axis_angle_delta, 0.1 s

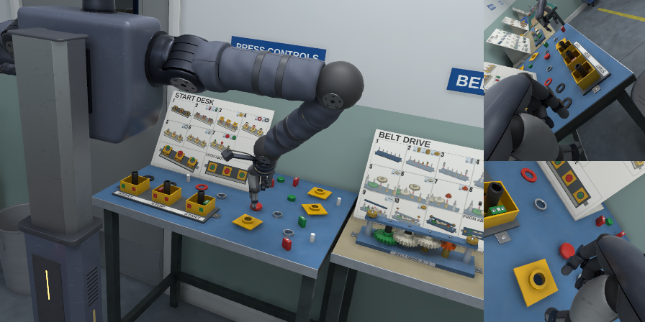R 286 -333 105, 1 -2 -100, 91 41 0, 29, tips 14 17 124, 15 77 126, 6 44 74, -10 40 66, -21 39 60. L 398 359 171, -5 -26 -97, 16 95 -26, 19, tips 15 -23 125, 15 -70 125, 6 -43 74, -10 -41 66, -22 -39 59. Camera -843 -676 700, 88 30 -38, 36 -93 8

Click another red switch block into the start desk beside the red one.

right position: -1.1 -4.2 -0.8; rotation: 0.12 0.05 0.99 8.6; gripper: 2.9; index: 0.0 0.0 0.0; middle: 0.0 0.0 0.0; little: 0.0 0.0 0.0
left position: 0.0 0.0 0.0; gripper: 1.9; thumb: 0.0 0.0 0.0; index: 0.0 0.1 0.0; middle: 0.0 0.0 0.0; ring: 0.0 0.0 -0.1; little: 0.0 0.0 -0.1
